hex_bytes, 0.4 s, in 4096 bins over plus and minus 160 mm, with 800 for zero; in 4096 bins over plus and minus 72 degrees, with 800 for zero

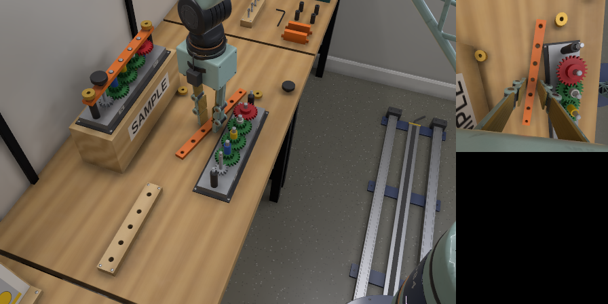R -47 852 793, 0 100 0, 82 0 -57, 35. Camera 878, 0 78 62, 100 0 0

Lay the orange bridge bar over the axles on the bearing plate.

8017FD808800800800FFA
